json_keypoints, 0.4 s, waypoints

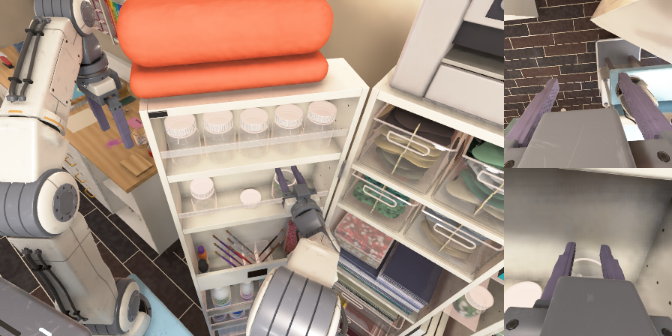R 781 86 104, 62 78 -10, 78 -63 0, 33. L 495 355 265, 0 0 -100, 0 -100 0, 80. Camera 301 -180 680, 54 43 -73, 64 -77 2
{"right": {"points": [706.4, -7.6, 116.2, 760.5, 102.0, 104.0, 801.5, 69.1, 103.8]}, "left": {"points": [495.3, 354.7, 385.3, 495.3, 304.7, 265.3, 495.3, 404.7, 265.3]}}

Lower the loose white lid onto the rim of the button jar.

{"right": {"points": [670.4, -44.5, 131.1, 705.5, 76.1, 109.2, 775.1, 24.9, 108.9]}, "left": {"points": [495.1, 354.6, 385.5, 495.1, 304.6, 265.5, 495.1, 404.6, 265.5]}}
